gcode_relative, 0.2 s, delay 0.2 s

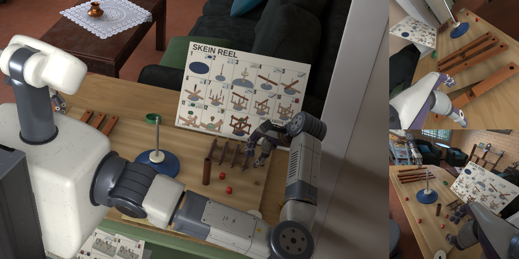R 456 -379 932, -21 27 -94, 79 62 0, 30, tips 14 24 125, 24 69 126, 7 69 125, -10 40 66, -22 39 59. L 517 375 781, -6 6 -100, -36 93 8, 84, tips 15 3 124, 23 -94 126, 6 -97 125, -10 -40 66, -22 -39 60. Base. Camera -631 -614 1928, 72 28 -64, 40 -92 6

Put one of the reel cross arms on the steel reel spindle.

T1 G91 G1 X0.0 Y0.0 Z0.0 A0.0 B0.0 C0.0 S30.2
T2 G91 G1 X1.6 Y0.1 Z-10.7 A-0.1 B-0.4 C0.0 S61.6
T2 M100 (index) -0.7 6.7 0.4
T2 M100 (middle) 0.0 5.6 0.1
